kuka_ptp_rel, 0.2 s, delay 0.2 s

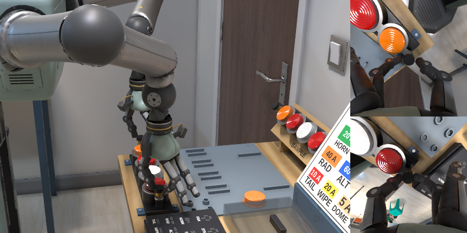R joints 117 60 -131 133 -69 -2 -161, 376 -295 73, 0 0 -100, 76 -65 0, 20, tips 0 -21 145, 23 89 140, 0 17 147, -23 88 140. L joints 104 9 -109 125 -68 2 162, 342 7 78, 0 0 -100, -75 67 0, 28, tips 0 24 145, 23 -103 129, 0 -21 147, -23 -103 129. Torso joints 759. Base. Camera 305 -1280 646, 10 92 -37, 99 -11 1

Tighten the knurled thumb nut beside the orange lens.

R: PTP_REL {A1 -1.07, A2 0.72, A3 1.41, A4 -0.12, A5 -0.87, A6 -0.06, A7 17.13}
R: GRIP(5.5)
R: SET_index({index_x 0.0, index_y -1.0, index_z 0.2})
R: SET_ring({ring_x 0.0, ring_y -2.6, ring_z 1.1})
L: PTP_REL {A1 0.76, A2 -0.45, A3 -0.64, A4 -0.12, A5 0.86, A6 0.46, A7 -17.40}
L: GRIP(7.5)
L: SET_thumb({thumb_x 0.0, thumb_y 2.0, thumb_z 0.1})
L: SET_middle({middle_x 0.0, middle_y -1.4, middle_z 0.1})
